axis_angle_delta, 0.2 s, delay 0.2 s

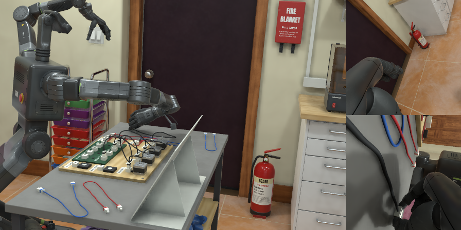R 418 -153 874, -22 76 -61, -96 -27 0, 6, tips 15 32 125, 15 62 126, 6 43 74, -10 40 66, -21 39 59. L 405 267 1261, 0 0 -100, -100 0 0, 96, tips 15 12 123, 21 -106 124, 4 -106 125, -13 -107 122, -28 -104 102. Base. Camera -545 -2067 1498, 51 82 -25, 86 -51 5

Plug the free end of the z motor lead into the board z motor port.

right position: 0.0 0.1 6.8; rotation: 0.51 -0.86 -0.05 0.1; gripper: 0.0; thumb: 0.1 1.0 -0.3; index: 0.1 -0.9 -0.3; middle: 0.0 0.0 -0.5; ring: 0.0 0.0 -0.4; little: 0.2 0.0 -0.5
left position: 0.0 0.0 0.0; rotation: 0.12 -0.99 0.05 0.1
base: 0.0 0.0 0.0
